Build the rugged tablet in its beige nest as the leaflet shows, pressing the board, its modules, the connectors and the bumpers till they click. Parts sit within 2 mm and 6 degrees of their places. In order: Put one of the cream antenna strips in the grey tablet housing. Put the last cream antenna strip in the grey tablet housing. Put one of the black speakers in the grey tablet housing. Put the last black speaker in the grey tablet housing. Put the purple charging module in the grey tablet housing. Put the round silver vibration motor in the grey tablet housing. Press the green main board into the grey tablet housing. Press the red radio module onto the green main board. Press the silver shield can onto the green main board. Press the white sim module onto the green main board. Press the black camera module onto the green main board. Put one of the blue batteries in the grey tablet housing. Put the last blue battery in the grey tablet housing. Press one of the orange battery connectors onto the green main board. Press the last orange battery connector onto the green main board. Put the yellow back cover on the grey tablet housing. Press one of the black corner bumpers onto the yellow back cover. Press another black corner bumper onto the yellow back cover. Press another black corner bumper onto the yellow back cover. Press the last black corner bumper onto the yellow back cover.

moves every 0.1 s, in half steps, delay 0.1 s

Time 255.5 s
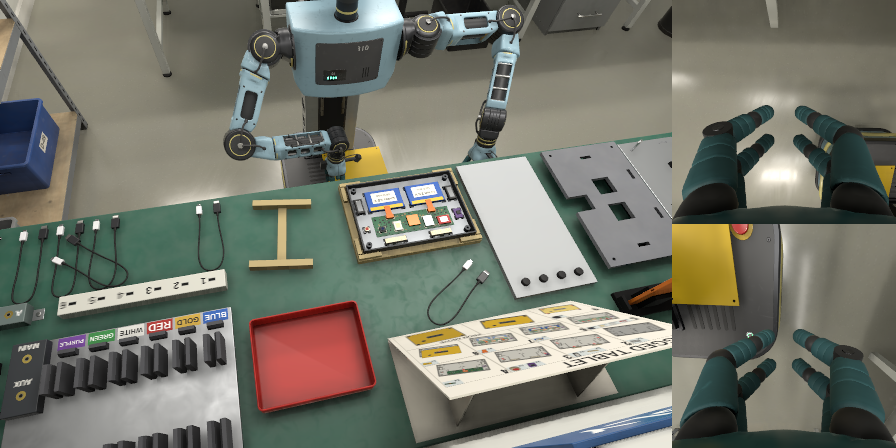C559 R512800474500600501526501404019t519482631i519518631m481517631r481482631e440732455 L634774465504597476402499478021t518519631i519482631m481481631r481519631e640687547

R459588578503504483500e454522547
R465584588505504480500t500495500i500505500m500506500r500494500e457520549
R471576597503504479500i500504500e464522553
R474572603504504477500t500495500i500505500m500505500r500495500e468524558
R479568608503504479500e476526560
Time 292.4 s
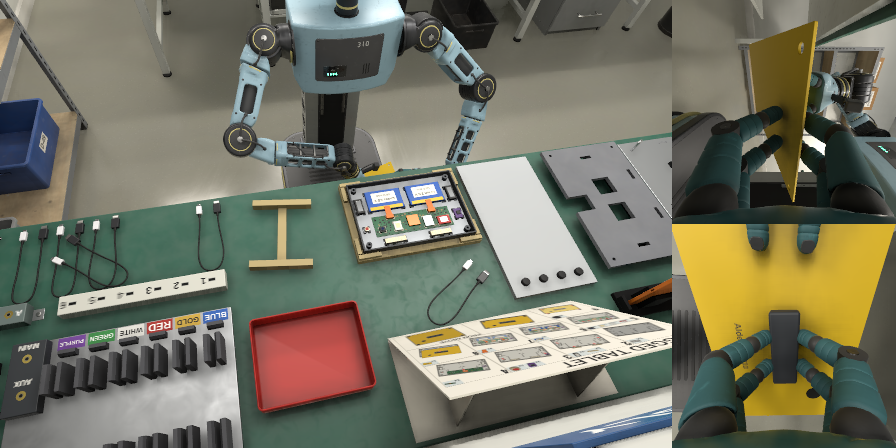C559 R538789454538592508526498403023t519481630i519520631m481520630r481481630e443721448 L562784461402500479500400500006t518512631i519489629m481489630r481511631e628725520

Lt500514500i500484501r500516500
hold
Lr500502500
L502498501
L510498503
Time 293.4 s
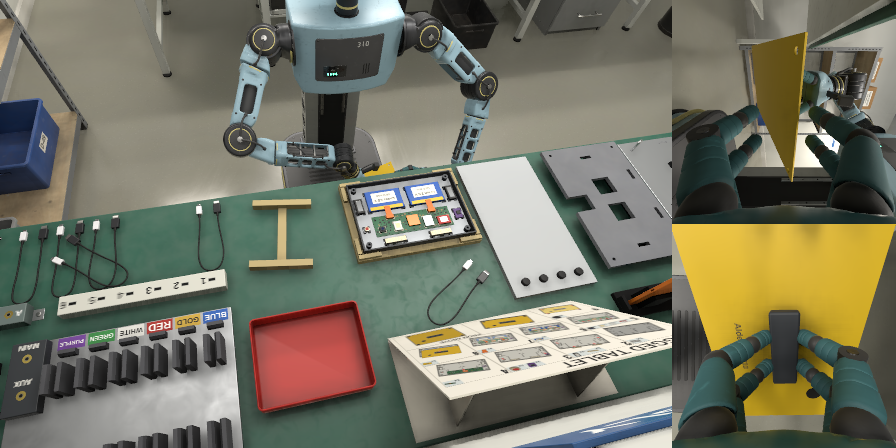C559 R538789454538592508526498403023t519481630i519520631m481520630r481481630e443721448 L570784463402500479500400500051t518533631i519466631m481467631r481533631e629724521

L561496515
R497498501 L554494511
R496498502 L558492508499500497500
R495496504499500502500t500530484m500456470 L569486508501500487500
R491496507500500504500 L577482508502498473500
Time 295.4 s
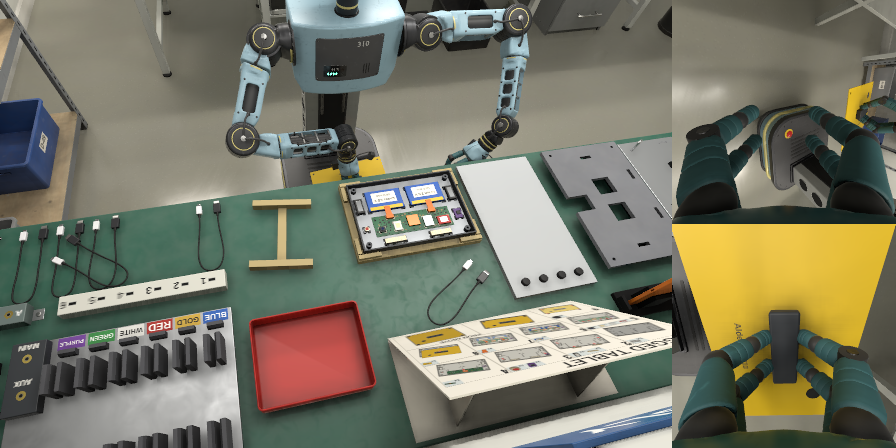C559 R526785464514599502522499402023t519481630i519520631m481520630r481481630e445719446 L617774467449583476417446486051t518533631i519466631m481467631r481533631e642681540

R480492518497502512500 L534482501505494452500
R481492517497500512500 L535482500505494452500
R484492516498500511500 L535484500505494452500
R485494514499502509500 L538482499505496452500
R487496511499502509500 L539482500504496454500
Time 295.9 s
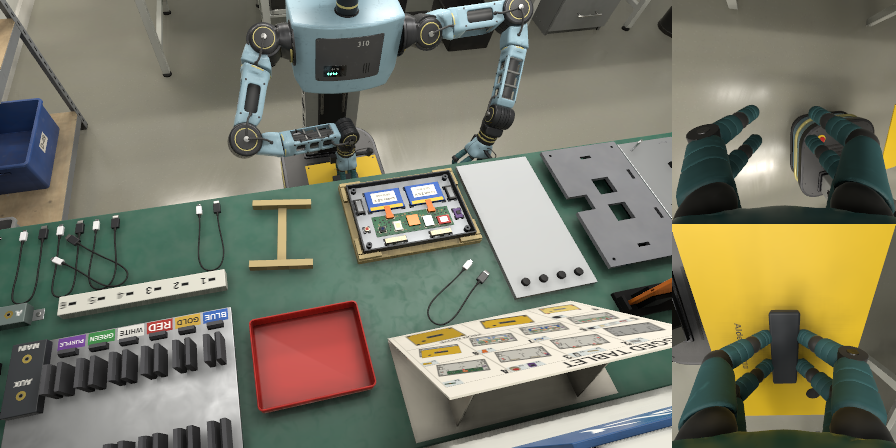C559 R522784468505600501521500402023t519481630i519520631m481520630r481481630e447719446 L625771467482596478404478482051t518533631i519466631m481467631r481533631e641675542

R489496510 L540480498503496460500
R493496508500500504500 L538482499502496473500
L528486500500498484500
R496498502499500502500
hold
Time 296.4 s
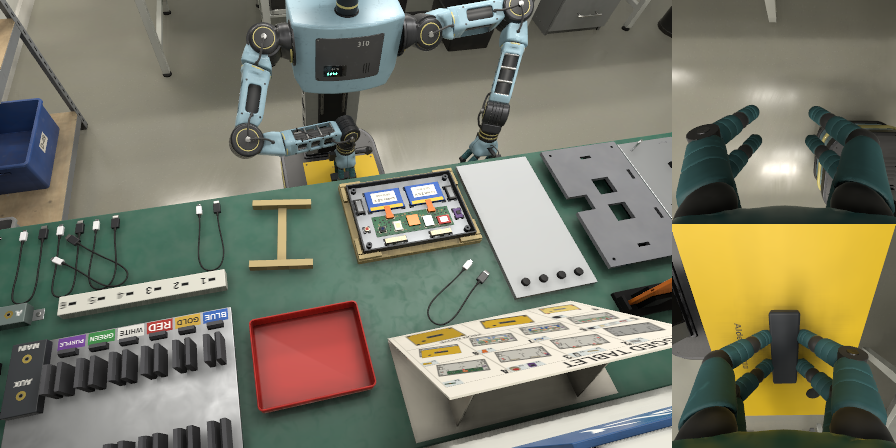C559 R521783469501600500521500402023t519481630i519520631m481520630r481481630e448719446 L633768467504598480402499479051t518533631i519466631m481467631r481533631e641673542

hold
Rt500529485
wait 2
R499494502 L499496502
R499488502e502488497 L500490500e500494500
R500480500e502478497 L500480500e501484498
R500472500e501470498 L499472502e501474498
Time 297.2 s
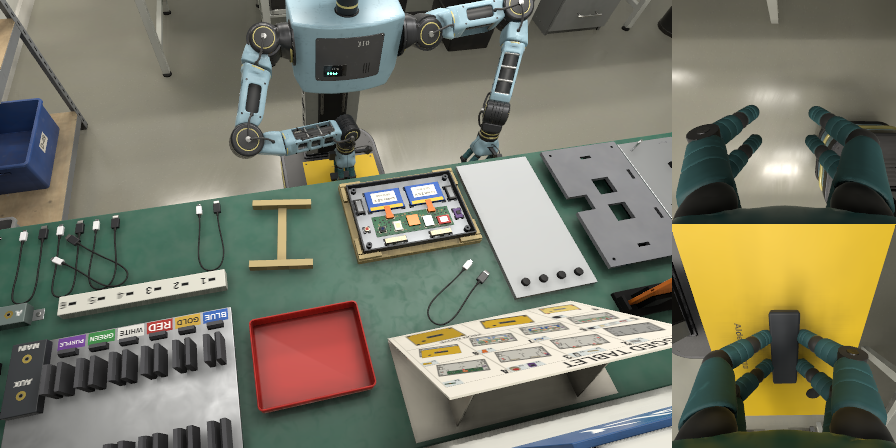C559 R521782469501600500521500402023t519481630i519520631m481520630r481481630e448718445 L634767467504598480402500479051t518533631i519466631m481467631r481533631e641673543

R499466502e500464500 L497464501e501466498
R499458502e500456500 L497456501e501458498
R497448501e500448500 L497448501e501452498
R497440501e501444498 L499440502e500446500
R497434501e499442497 L499434502e498442503
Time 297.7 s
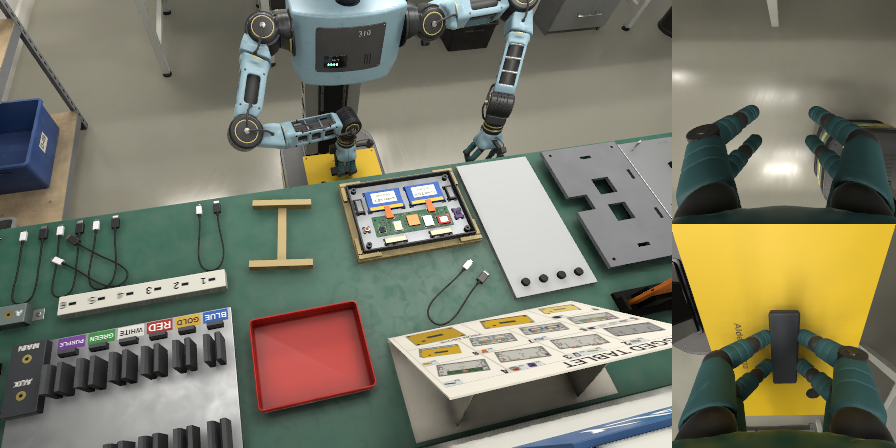C559 R521774469501600500521500402023t519481630i519520631m481520630r481481630e448710445 L634758467504598480402500479051t518533631i519466631m481467631r481533631e641665542

R499436502e501444498 L499434502e499442502
R500438500e501444498 L499438502e500444500
R500442500e500446500 L499442502e501446498
R500442500e500444500 L499442502e500446500
R499442502e500444500 L497442501e501446498
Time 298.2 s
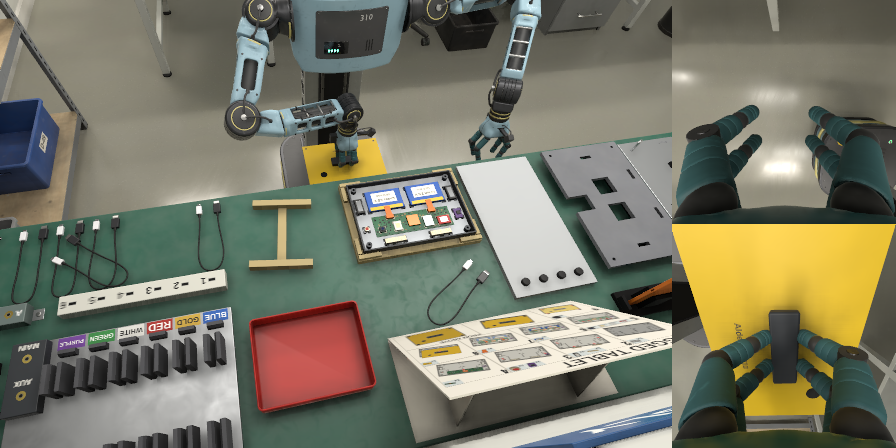C559 R521761469501600500521500402023t519481630i519520631m481520630r481481630e448698445 L634745467504598480402500479051t518533631i519466631m481467631r481533631e640653543

R499442502e500444500 L497442501e501446498
R499442502e500444500 L497442501e501446498
R497442501e501442498 L499442502e501444498
R497444501e501444498 L499444502e501446498
R497448501e500446500 L499446502e501450498
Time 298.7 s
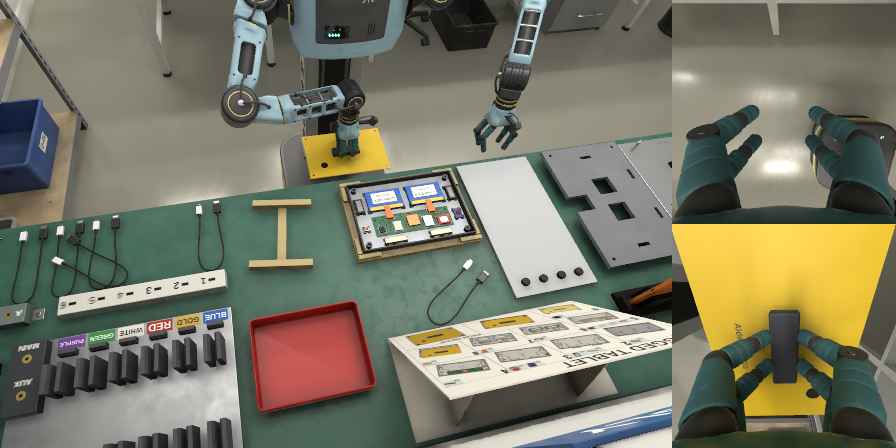C559 R521749469501600500521500402023t519481630i519520631m481520630r481481630e448687445 L634733467504598480402500479051t518533631i519466631m481467631r481533631e640641543

R499446502e500446500 L497444501e501448498
R499446502e500446500 L497446501e501448498
R499442502e501446498 L499444502e501446498
R499446502t500529486i500455469m500456469e500448500 L499448502e501450498
R500444500e500446500 L499444502e500448500
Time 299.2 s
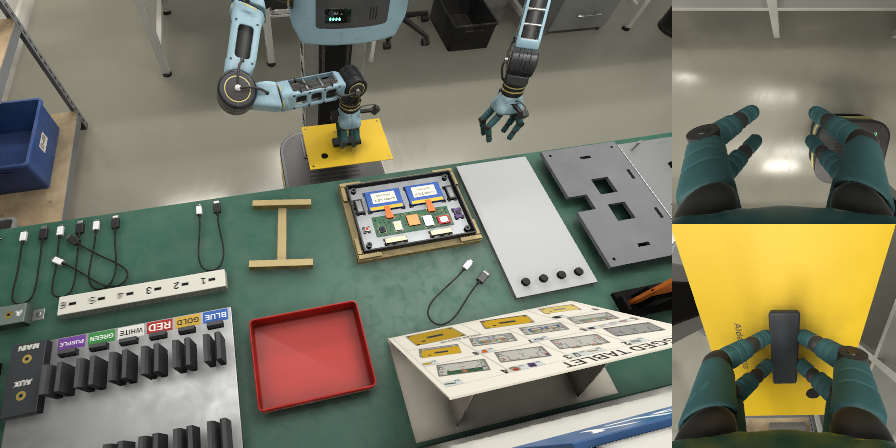C559 R521737469501600500521500402023t519481630i519520631m481520630r481481630e448675445 L634722467504598480402500479051t518533631i519466631m481467631r481533631e640629543

R497442501e500444500 L497442501e500446500
R497444501e500444500 L497442501e501446498
R497442501e500444500 L497442501e501446498
R499446502e500444500 L499444502e501448498
R499444502e501444498 L499444502e501446498
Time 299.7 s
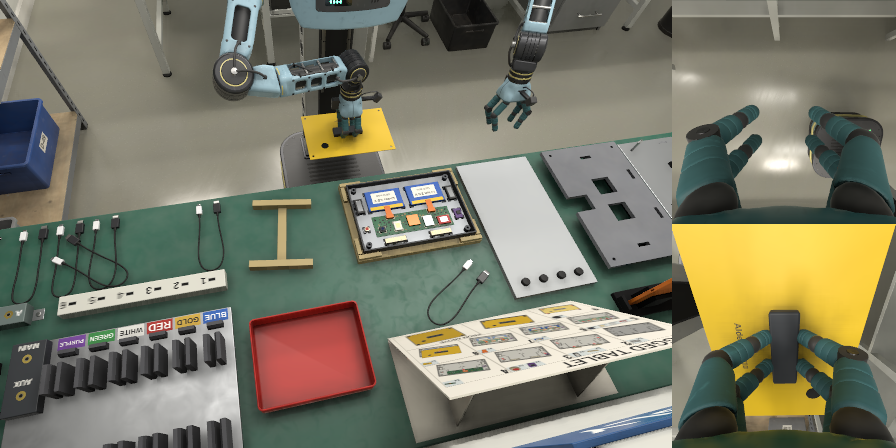C559 R521726469501600500521500402023t519481630i519520631m481520630r481481630e448664445 L634710467504598480402500479051t518533631i519466631m481467631r481533631e640618543

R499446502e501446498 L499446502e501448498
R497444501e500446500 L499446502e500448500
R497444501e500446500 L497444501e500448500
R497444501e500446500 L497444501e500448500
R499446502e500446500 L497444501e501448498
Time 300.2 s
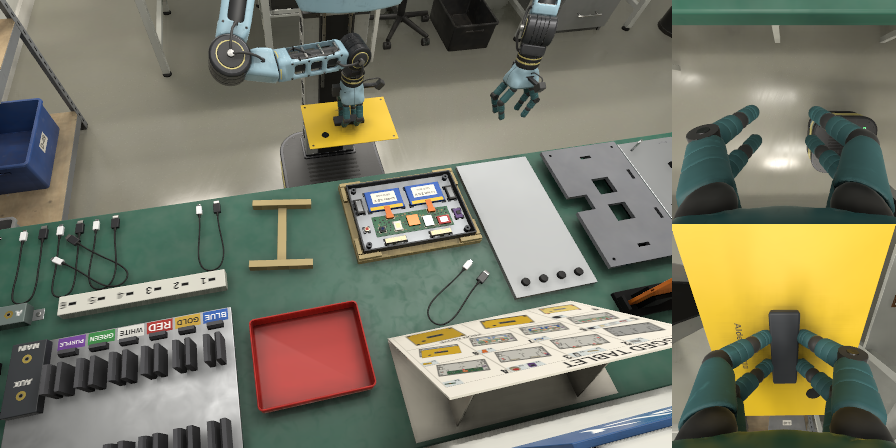C559 R521714469501600500521500402023t519481630i519520631m481520630r481481630e448652445 L634699467504598479402500479051t518533631i519466631m481467631r481533631e640606543

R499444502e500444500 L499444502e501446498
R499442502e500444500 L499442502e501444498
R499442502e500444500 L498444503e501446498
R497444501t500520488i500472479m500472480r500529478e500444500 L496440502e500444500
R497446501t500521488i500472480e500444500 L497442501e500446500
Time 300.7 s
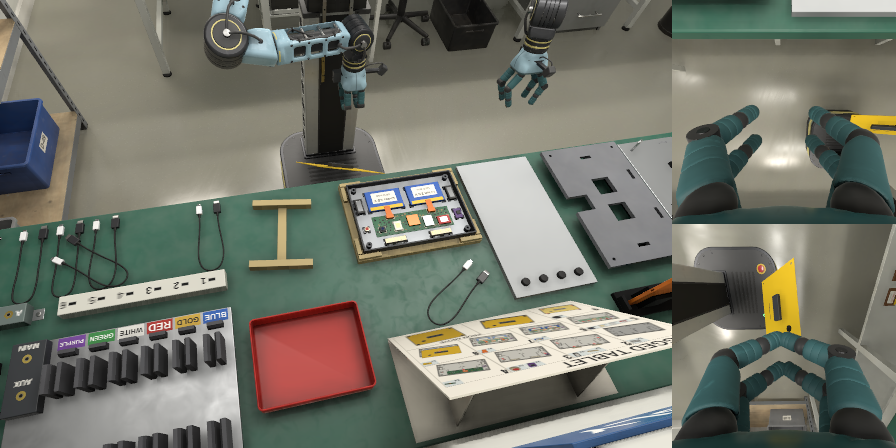C559 R521702469501600500521500402000t519493626i519503624m481505624r481495625e448640445 L634687467504598480402500479051t518533631i519466631m481467631r481533631e640595543

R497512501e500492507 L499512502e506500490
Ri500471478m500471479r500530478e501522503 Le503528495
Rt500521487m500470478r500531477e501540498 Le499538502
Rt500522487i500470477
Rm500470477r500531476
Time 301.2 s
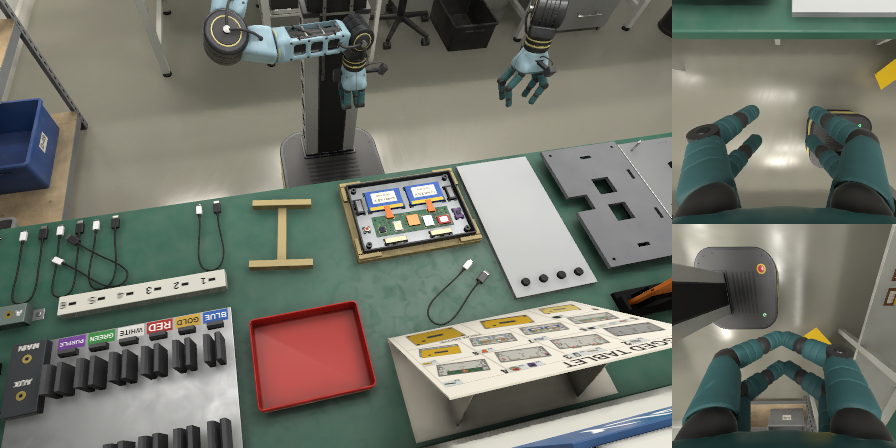C559 R521703469501600500521500402000t519494627i519503626m481505626r481495626e448638446 L634688467504598480402500479051t518533631i519466631m481467631r481533631e641593542

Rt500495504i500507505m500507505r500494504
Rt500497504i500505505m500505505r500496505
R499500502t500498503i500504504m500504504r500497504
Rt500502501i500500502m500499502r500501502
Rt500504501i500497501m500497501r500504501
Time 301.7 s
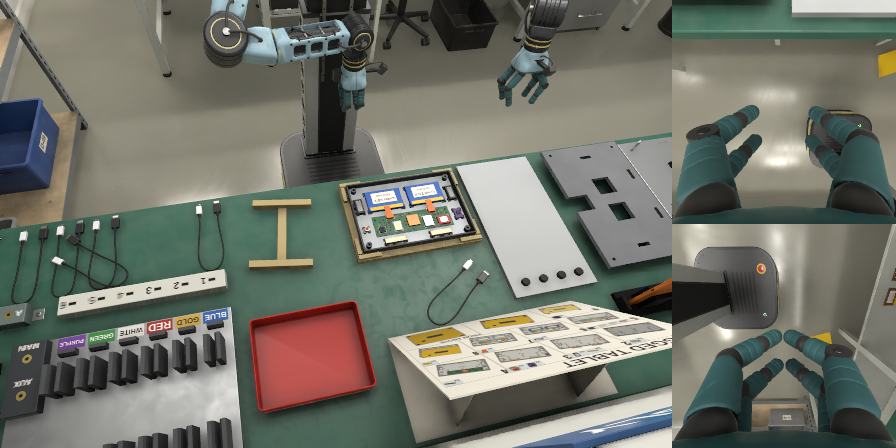C559 R521703469501600500521500402001t519491631i519508630m481509631r481492631e448640445 L634688467504598480402500479051t518533631i519466631m481467631r481533631e640594543

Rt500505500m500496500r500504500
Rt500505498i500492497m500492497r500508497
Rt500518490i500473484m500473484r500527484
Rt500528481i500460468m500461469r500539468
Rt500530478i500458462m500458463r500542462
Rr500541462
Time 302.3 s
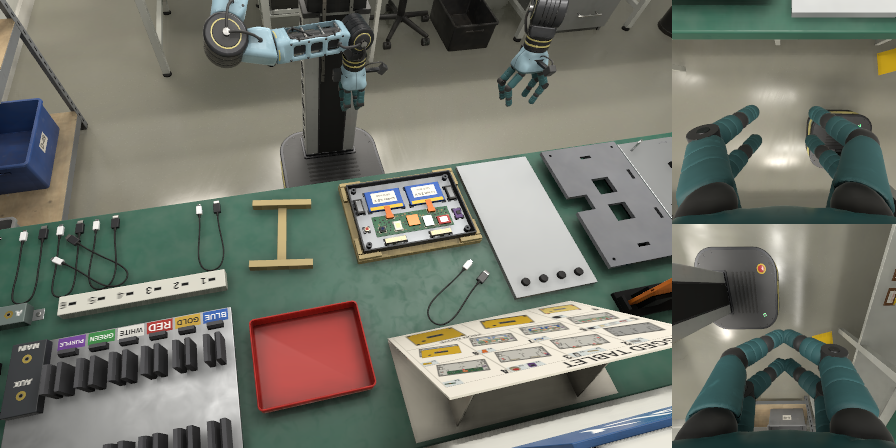C559 R521703469501600500521500402000t519496630i519505631m481505631r481496631e448640445 L634688467504598480402500479051t518533631i519466631m481467631r481533631e640594543

R499502502 L497502501
R499508502e501508498 L497508501e500512500
R499516502e501518498 L497516501e500520500
R497524501e501526498 L497522501e500528500
R497532501e500534500 L497530501e500534500
R497540501e500542500 L499538502e500542500
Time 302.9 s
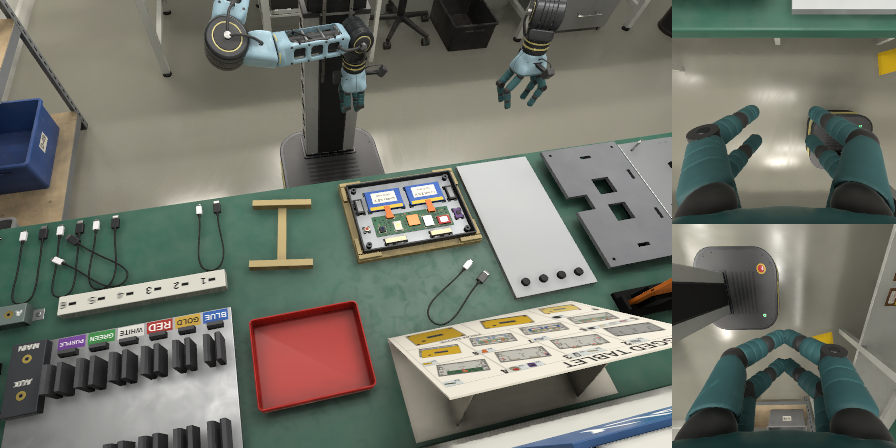C559 R521705469501600500521500402000t519496630i519505631m481505631r481496631e448642445 L634690467504598480402500479051t518533631i519466631m481467631r481533631e641596543

R499548502e500550500 L499548502e500550500
R499556502e500554500 L499556502e501556498
R499562502e501556503 L497562501e502560497
R497562501e501554503 L497560501e502558497
R497556501e499552502 L496554502e501554498
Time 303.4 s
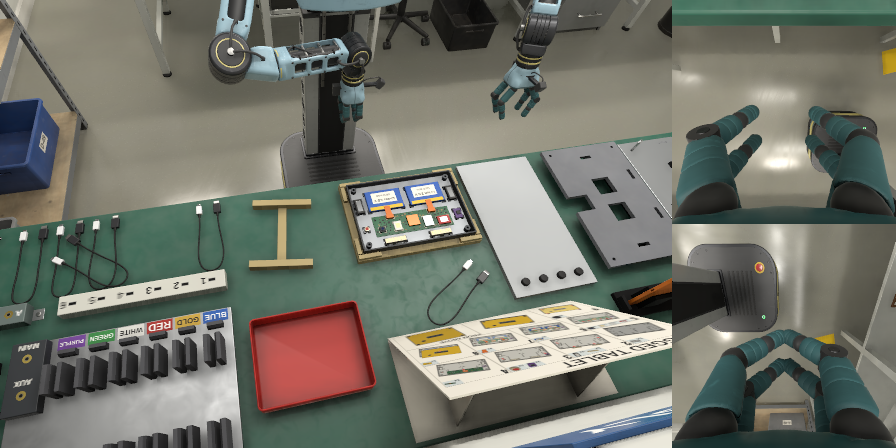C559 R521716469501600500521500402000t519496630i519505631m481505631r481496631e448652445 L634701467504598480402500479051t518533631i519466631m481467631r481533631e641607543

R497550501e500550500 L498550503e500552500
R497550501e500550500 L499548502e500552500
R497548501e500550500 L499546502e500550500
R499550502e500550500 L497548501e501552498
R499548502e500550500 L497546501e500550500
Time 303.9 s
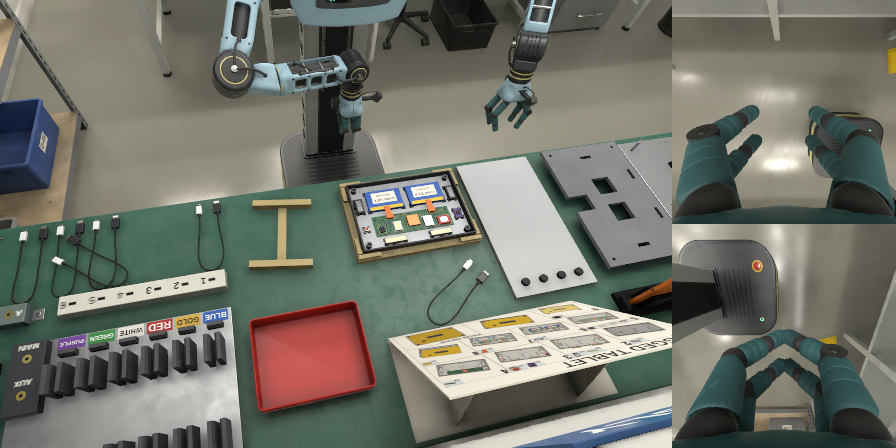C559 R521727469501600500521500402000t519496630i519505631m481505631r481496631e448663446 L634711467504598480402500479051t518533631i519466631m481467631r481533631e641618542

R499546502e501550498 L497546501e500550500
R497550501e501552498 L499548502e500552500
R497554501e500554500 L499552502e500556500
R497554501e500554500 L497552501e501556498
R499554502e500554500 L497554501e501556498
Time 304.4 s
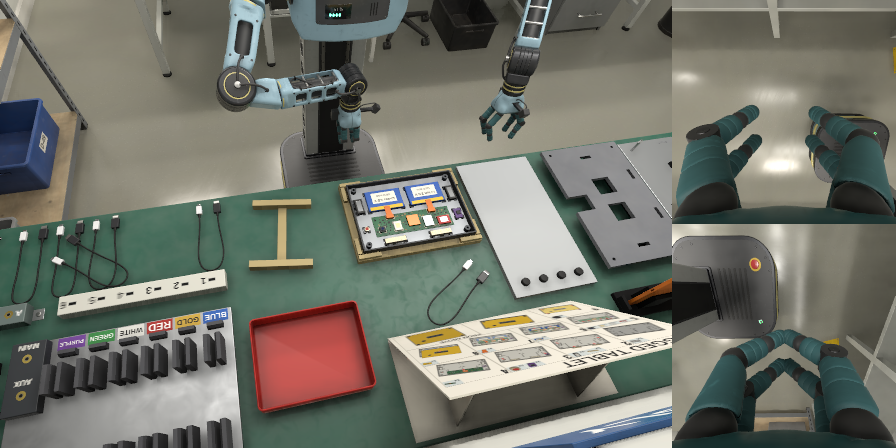C559 R521738469501600500521500402000t519496630i519505631m481505631r481496631e448674445 L634723467504598480402500479051t518533631i519466631m481467631r481533631e641629543

R499552502e500554500 L497554501e501554498
R499552502e500554500 L499552502e500554500
R499550502e500552500 L499550502e500554500
R499550502e500550500 L499548502e500552500
R497550501e500550500 L497548501e501552498
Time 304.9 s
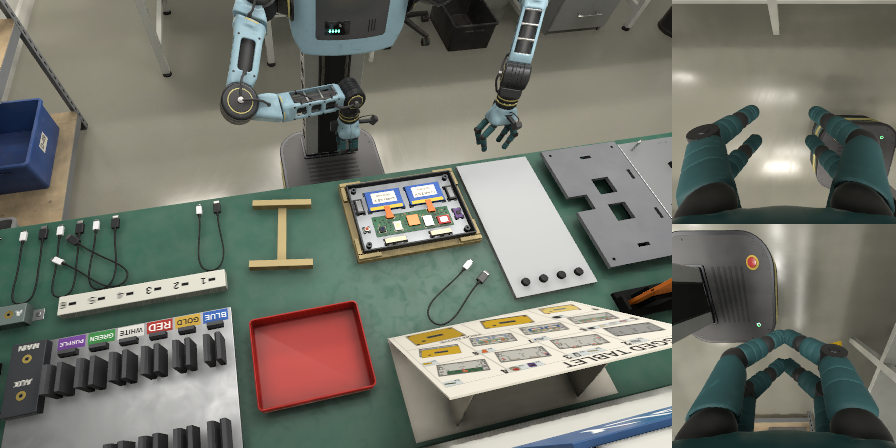C559 R521750469501600500521500402000t519496630i519505631m481505631r481496631e448685446 L634735467504598480402500479051t518533631i519466631m481467631r481533631e641640542

R497550501e500550500 L497548501e501552498
R497550501e500550500 L497550501e501552498
R499550502e500550500 L499548502e500552500
R499546502e501548498 L499546502e500548500
R499550502e501550498 L499548502e500550500
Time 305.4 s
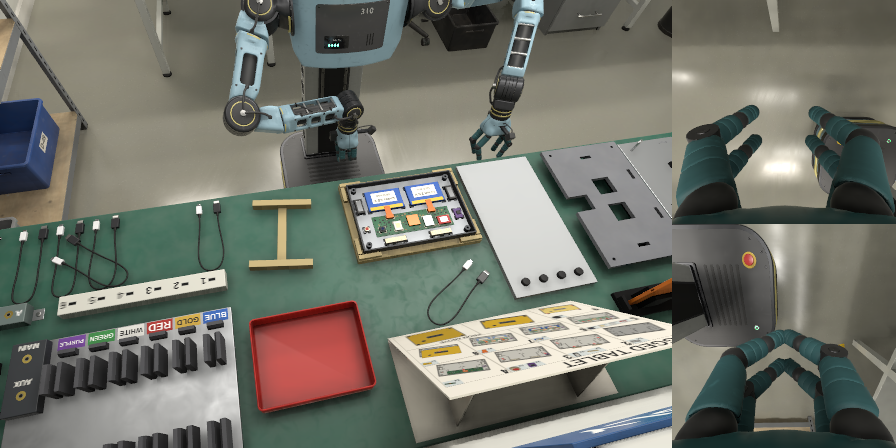C559 R521759469501600500521500402000t519496630i519505631m481505631r481496631e448696446 L634744467504598480402500479051t518533631i519466631m481467631r481533631e641651542

R500550500e501552498 L499548502e500552500
R498554499e500554500 L497552501e500556500
R497554501e500554500 L497552501e501556498
R497554501e500554500 L497554501e501556498
R499554502e500554500 L499554502e501556498
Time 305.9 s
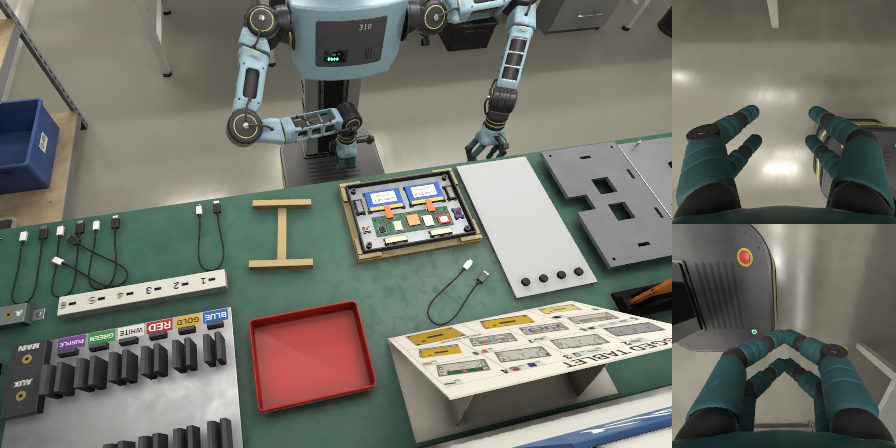C559 R521771469501600500521500402000t519496630i519505631m481505631r481496631e448707445 L634756467504598480402500479051t518533631i519466631m481467631r481533631e641662542

R499550502e500552500 L500550500e500554500
R499548502e500552500 L500548500e500552500
R499550502e500552500 L499548502e500552500
R500552500e500552500 L499550502e500552500
R500550500e500552500 L497548501e500552500
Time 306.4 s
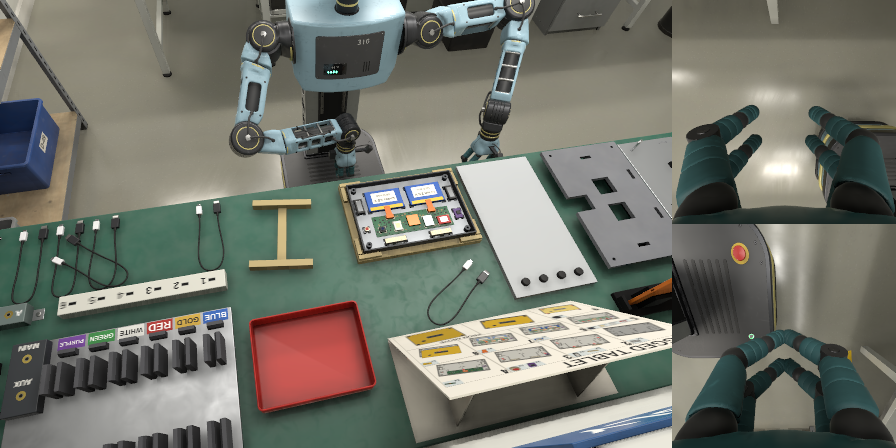C559 R521782469501600500521500402000t519496630i519505631m481505631r481496631e448718445 L634767467504598480402500479051t518533631i519466631m481467631r481533631e641673542

R499550502e500552500 L497550501e500552500
R497550501e500552500 L497550501e500552500
R497552501e500552500 L499552502e500554500
R498552499e500552500 L500550500e500554500
R500548500e501550498 L500546500e500552500
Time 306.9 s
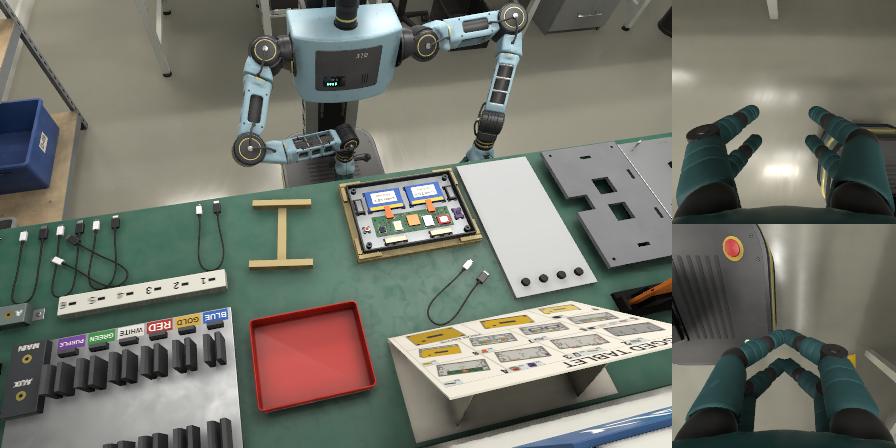C559 R521793469501600500521500402000t519496630i519505631m481505631r481496631e448729445 L634778467504598480402500479051t518533631i519466631m481467631r481533631e641684542

R500542500e501548498 L499540502e499546502
R499532502e499540497 L499532502e498538503
R499524502e501530498 L499522502e499530502
R499516502e501518498 L497514501
hold
